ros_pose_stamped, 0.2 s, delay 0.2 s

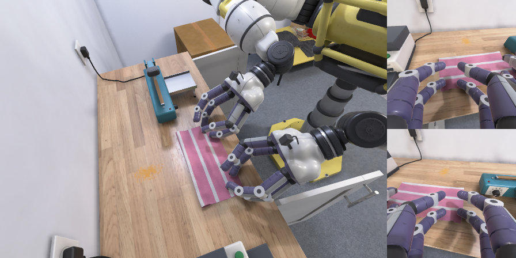R 868 -194 906, 85 -18 -50, -21 -98 0, 32, tips 29 -29 234, 29 29 235, -29 29 234, -29 -29 234. L 942 15 906, 74 -45 -50, -52 -85 0, 32, tips 29 29 235, 29 -29 234, -29 -30 235, -29 29 235. Camera 1152 144 1469, -34 -51 -79, -76 64 -8
right_pose: {position: {x: 0.8679, y: -0.1940, z: 0.9056}, orientation: {x: 0.861, y: -0.090, z: 0.497, w: 0.052}}
right_gripper: {position: 0.0317}
right_thumb: {thumb_x: 0.0295, thumb_y: -0.0286, thumb_z: 0.2344}
right_index: {index_x: 0.0295, index_y: 0.0288, index_z: 0.2347}
right_middle: {middle_x: -0.0295, middle_y: 0.0289, middle_z: 0.2343}
right_ring: {ring_x: -0.0295, ring_y: -0.0291, ring_z: 0.2343}
left_pose: {position: {x: 0.9421, y: 0.0149, z: 0.9055}, orientation: {x: 0.833, y: -0.237, z: 0.481, w: 0.136}}
left_gripper: {position: 0.0323}
left_thumb: {thumb_x: 0.0295, thumb_y: 0.0288, thumb_z: 0.2345}
left_index: {index_x: 0.0295, index_y: -0.0291, index_z: 0.2343}
left_middle: {middle_x: -0.0295, middle_y: -0.0295, middle_z: 0.2348}
left_ring: {ring_x: -0.0295, ring_y: 0.0291, ring_z: 0.2348}

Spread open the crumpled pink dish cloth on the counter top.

right_pose: {position: {x: 0.8677, y: -0.1942, z: 0.9424}, orientation: {x: 0.861, y: -0.090, z: 0.497, w: 0.052}}
right_gripper: {position: 0.0319}
right_thumb: {thumb_x: 0.0295, thumb_y: -0.0283, thumb_z: 0.2345}
right_index: {index_x: 0.0295, index_y: 0.0289, index_z: 0.2349}
right_middle: {middle_x: -0.0295, middle_y: 0.0294, middle_z: 0.2342}
right_ring: {ring_x: -0.0295, ring_y: -0.0294, ring_z: 0.2343}
left_pose: {position: {x: 0.9422, y: 0.0148, z: 0.9424}, orientation: {x: 0.833, y: -0.236, z: 0.481, w: 0.136}}
left_gripper: {position: 0.0321}
left_thumb: {thumb_x: 0.0294, thumb_y: 0.0285, thumb_z: 0.2347}
left_index: {index_x: 0.0295, index_y: -0.0292, index_z: 0.2342}
left_middle: {middle_x: -0.0295, middle_y: -0.0294, middle_z: 0.2347}
left_ring: {ring_x: -0.0295, ring_y: 0.0287, ring_z: 0.2348}
